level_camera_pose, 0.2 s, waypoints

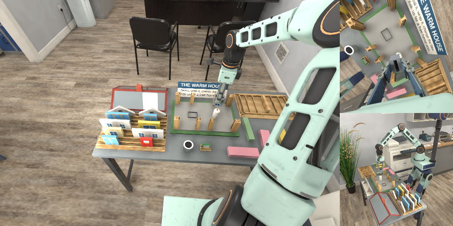R 237 557 548, 0 100 1, 31 -1 95, 31. Base. Camera 730, 0 78 63, 100 0 0
R559639387500600501531499595031 B500500500

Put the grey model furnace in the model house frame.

R549639388500600501516499599025
